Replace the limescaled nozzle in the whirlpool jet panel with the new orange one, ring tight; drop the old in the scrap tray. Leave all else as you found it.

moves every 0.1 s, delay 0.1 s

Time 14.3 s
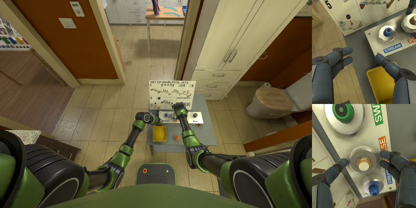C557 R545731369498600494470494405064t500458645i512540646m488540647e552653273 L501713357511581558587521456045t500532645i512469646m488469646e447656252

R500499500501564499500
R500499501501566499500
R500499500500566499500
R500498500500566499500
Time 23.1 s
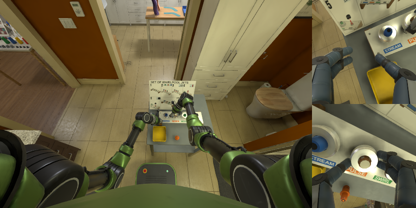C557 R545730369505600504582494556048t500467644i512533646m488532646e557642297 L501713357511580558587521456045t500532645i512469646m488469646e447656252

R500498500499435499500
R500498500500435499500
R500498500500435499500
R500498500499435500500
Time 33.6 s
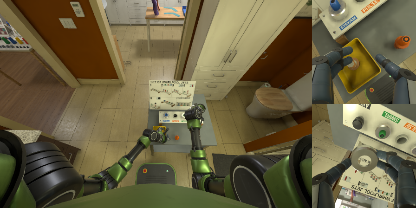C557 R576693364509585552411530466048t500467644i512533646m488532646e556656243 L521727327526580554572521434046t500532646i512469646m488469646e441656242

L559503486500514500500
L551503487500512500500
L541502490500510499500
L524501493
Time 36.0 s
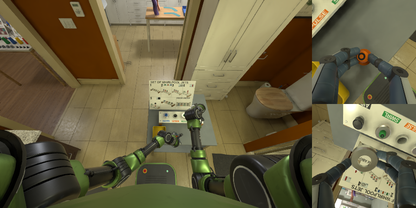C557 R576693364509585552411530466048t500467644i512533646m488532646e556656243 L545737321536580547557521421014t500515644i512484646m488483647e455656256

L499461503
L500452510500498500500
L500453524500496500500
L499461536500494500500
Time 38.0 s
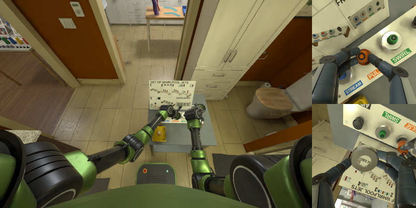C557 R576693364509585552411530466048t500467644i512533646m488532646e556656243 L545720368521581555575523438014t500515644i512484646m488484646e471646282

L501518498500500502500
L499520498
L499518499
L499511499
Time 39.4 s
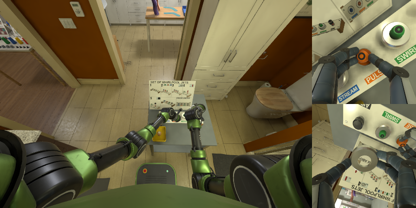C557 R576693364509585552411530466048t500467644i512533646m488532646e556656242 L545728368519581555574524438019t500517644i512481646m488481647e473644284

L476467493500497498500t500508500i500493500m500492500
R498499499 L458468489499494496500t500506501i500496500m500496500
R494503500498496499500 L443475484498492495500t500514501i500488500m500488500
R490507501495492498500 L436480483498491494500t500506501i500496500m500496500
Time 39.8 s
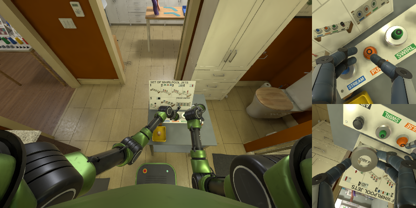C557 R576693364509585552411530466048t500467644i512533646m488532646e555656242 L539718366519581555577522440029t500523644i512477646m488476647e465649277

R485512502492487497500 L434484483498490494500t500511501i500489500m500490500
R482516503490484497500 L436486483498491494500t500504501i500496500m500497500
R480518504489482497500 L444488485498492495500t500511500i500489500m500489500
R480518504489481497500 L454491488498493496500t500511500i500489500m500489500
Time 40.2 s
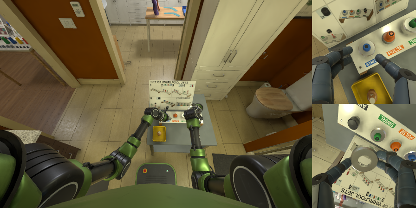C557 R571698365504590544419528449048t500467644i512533646m488532646e556656246 L514711360520581555585514449049t500534646i512468647m488468647e451656259

R479518504489481497500 L472494492
R479519504488481497500 L487497496
R479519504488481497500
R480518505489481498500
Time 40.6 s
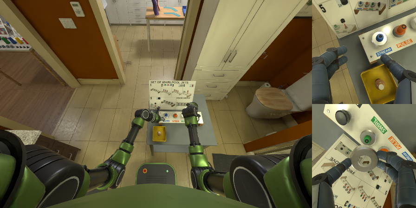C557 R564704366499595533432523430048t500467644i512533646m488532646e556656250 L505709358519582555588510453069t500544646i512458647m488458647e448656255

R479518504489481498500
R479518504489481497500
R478518504488480497500
R478519504488481497500
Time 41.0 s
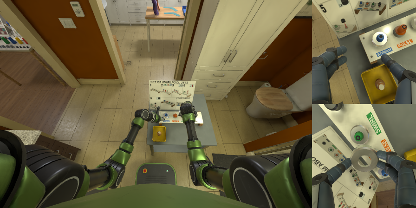C557 R556712368497599516454513412048t500467644i512533646m488532646e555656258 L505709358519582555588511454070t500544646i512457647m488457647e448656255

R479518504489481497500
R479518504489482498500
R482515503490484498500
R485512503492487498500
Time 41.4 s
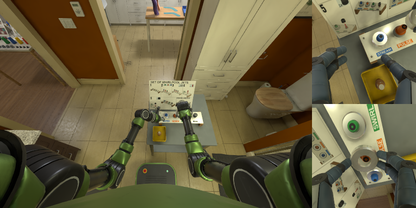C557 R549718369498600503474502404048t500467644i512533646m488532646e554655265 L505709358519582555588511454070t500544646i512457647m488457647e448656255

R491507501495491499500
R495503500498496500500
hold
R500499499
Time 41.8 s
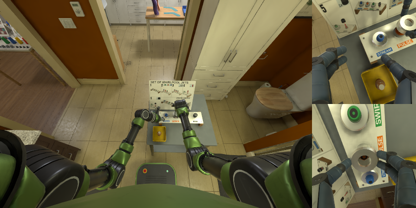C557 R545722370500600495486495401048t500467644i512533646m488532646e553653270 L505709358519582555588511454070t500544646i512457647m488457647e448656254

hold
R501501499t500530491m500474491
R500509499
R500517499
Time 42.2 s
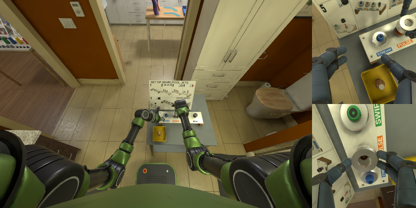C557 R545722370500600495486495401048t500467644i512533646m488532646e553653270 L505709358519582555588511454070t500544646i512457647m488457647e448656255

R500521498
R500518499501503500500
R501511499500519500500
R500505499500537501500
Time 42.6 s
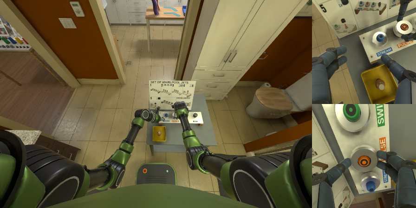C557 R546729370499600495485495401048t500467644i512532646m488532646e553653271 L505709358519582555588511454070t500544646i512457647m488457647e448656255

R501501498500553500500
R501501498500561500500
R501502498499566500500
R501502498499568500500
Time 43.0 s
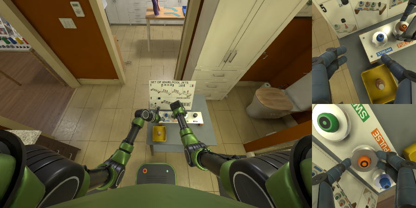C557 R546730370496600497436495423048t500467644i512532646m488532646e551652276 L505709358519582555588511454070t500544646i512457647m488457647e448656255

R500501498499568500500
R500501498499568500500
R500502498499568501500
R500502498499568501500
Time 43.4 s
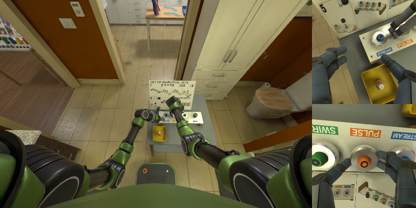C557 R546730370495600501400495495048t500467644i512532646m488532646e547646288 L505709358519582555588511454070t500544646i512457647m488457647e448656255

R500501498499568502500
R499501499499568502500
R499501499499568502500
R499501499499568502500
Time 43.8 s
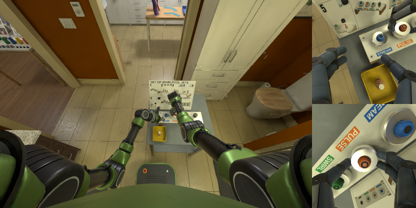C557 R546730370497600505429494570048t500467644i512532646m488532646e547638302 L505709358519582555588511454070t500544646i512457647m488457647e448656255

R499501499500568502500
R499501500501568501500
R499502500501568501500
R499502500501568501500
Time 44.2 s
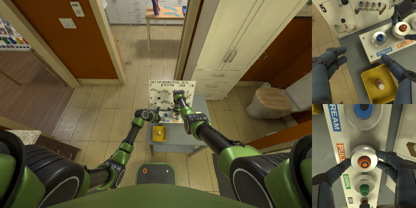C557 R546730370501600505504495600048t500467644i512532646m488532646e551634308 L505709358519582555588511454070t500544646i512457647m488457647e448656255

R500502500501568502500
R500502501501568501500
R500502501502568501500
R500502501502569500500
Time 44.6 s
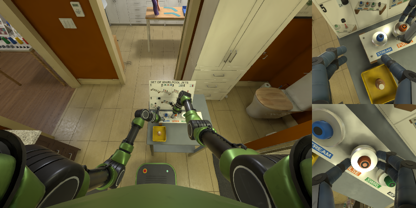C557 R545730370505600502576495565048t500467644i512532646m488532646e556639300 L505709358519582555588511454070t500544646i512457647m488457647e448656255

R500502501502569500500
R501502501501568500500
R501502500501568500500
R501502500501568500500
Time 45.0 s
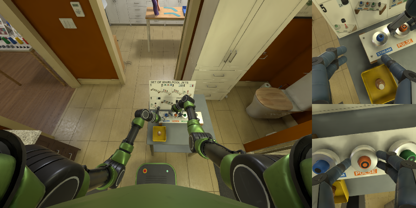C557 R545730370505600498599495487048t500467644i512532646m488532646e557648286 L505709358519582555588511454070t500544646i512457647m488457647e448656255

R501502500502566499500
R501502500501563499500
R501502500501553499500
R501501500501533500500
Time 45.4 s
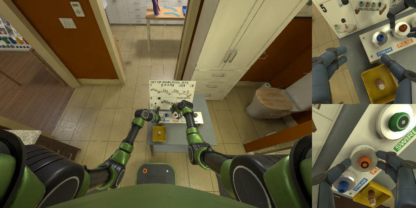C557 R546730370502600495551495414048t500467644i512532646m488532646e555652274 L505709358519582555588511454070t500544646i512457647m488457647e448656255

L500500499
hold
R501501500500501499500
hold
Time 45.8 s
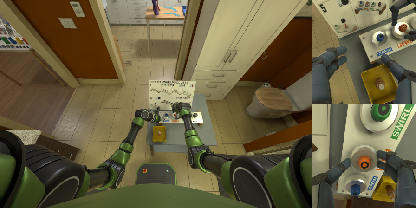C557 R545730370501600496533496406048t500467644i512532646m488532646e555653272 L505709358519582555588511454070t500544646i512457647m488457647e448656255

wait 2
R501501499t500519496i500484497m500484496
Rt500503500i500497500m500497500
Rt500499500i500501500m500501500
R501502499499496499500t500498500i500502500m500502500
R501502499499479499500t500497500i500503500m500503500
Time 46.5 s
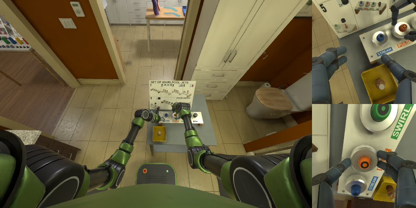C557 R545731370501600496533496406052t500465645i512534646m488534646e555653272 L505709358519582555588511454070t500544646i512457647m488457647e448656255

R500500499500460500500t500495500i500505500m500505500
R500499498500446500500t500495500i500505500m500506500 L500499499
R500498499500439501500t500495501m500504501
R499498500500435500500t500498501
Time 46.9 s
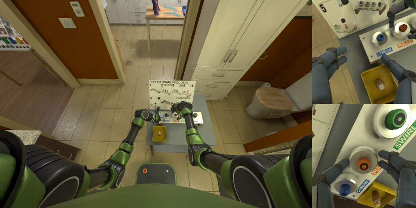C557 R546731369504600496566494425061t500460645i512538646m488538646e556652275 L504709358519582555588511454070t500544646i512457647m488457647e448656254

R499499500500433501500
R499499499500433501500t500501500
R500499499500434501500
R500498499500434500500
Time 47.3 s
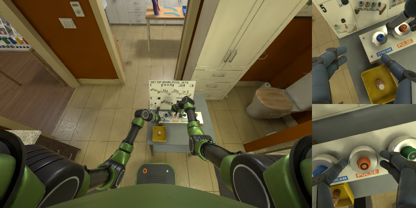C557 R545731370506600500600494496065t500458646i512540646m488540647e557647287 L504709358519582555588511454070t500544646i512457647m488457647e448656255

R500498499499434500500
R500498499499433499500
R500499498499433499500
R500499498499434499500
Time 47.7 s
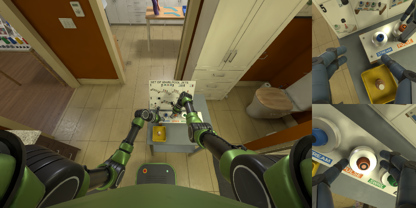C557 R546731370503600505571494570064t500459645i512540646m488540647e556639300 L504709358519582555588511454070t500544646i512457647m488457647e448656254

R499498498499434499500
R500498498500434499500
R500498498500433499500
R500499498500433499500
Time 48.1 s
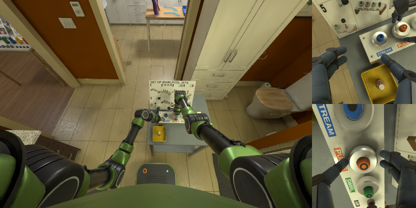C557 R546731370499600506498494600064t500459645i512540646m488540647e551633308 L504709357519582555588511454070t500544646i512457647m488457647e448656254

R500499499500434499500
R500499498500434499500
R500499499501434499500
R500499499501433499500
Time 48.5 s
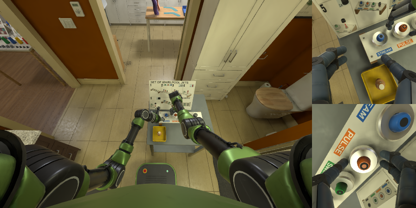C557 R546731370495600503426494566064t500459645i512540646m488540647e547638302 L505709358519582555588511454070t500544646i512457647m488457647e448656254

R500499499501434499500t500502500i500498500m500498500
R500499499501450499500t500510500i500490500m500490500
R500499498501473499500t500512500i500488500m500488500
R500499499t500511500i500489500m500488500
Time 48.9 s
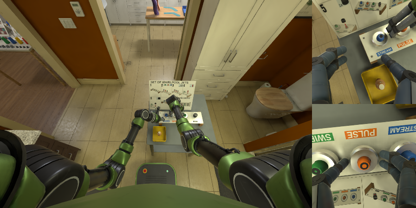C557 R546731370494600499400494495059t500461645i512537646m488538647e547645289 L504709358519582555588511454070t500544646i512457647m488457647e448656254

R500500499501499500500t500507498i500496499m500496499
R500500499501515500500t500520494i500486496m500486496
R500500499501536500500t500531488i500477493m500477493
R499500499500553500500t500531489m500476493
